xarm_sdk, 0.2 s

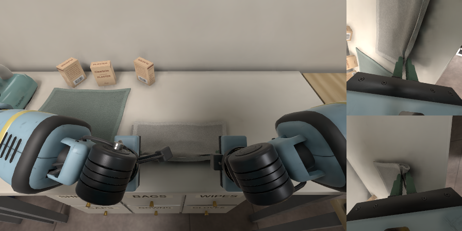R 396 -129 846, 51 0 -86, -86 0 -51, 11. L 397 99 846, 52 0 -86, -86 0 -52, 10. Base. Head 0 52. Camera 199 0 1276, 62 0 -78, 0 -100 0
right.set_servo_cartesian([396.4, -129.0, 846.3, -149.2, 0.1, -90.1])
right.set_gripper_position(82)
left.set_servo_cartesian([397.3, 99.0, 846.4, -149.0, 0.1, -90.0])
left.set_gripper_position(74)
base.move(0.0, 0.0, 0.0)
head.move(0.0, 51.5)

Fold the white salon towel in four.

right.set_servo_cartesian([395.8, -129.0, 847.5, -151.2, 0.1, -90.1])
right.set_gripper_position(233)
left.set_servo_cartesian([396.7, 99.0, 846.6, -151.5, 0.1, -90.0])
left.set_gripper_position(152)
base.move(-0.1, 0.2, 0.0)
head.move(0.1, 51.6)
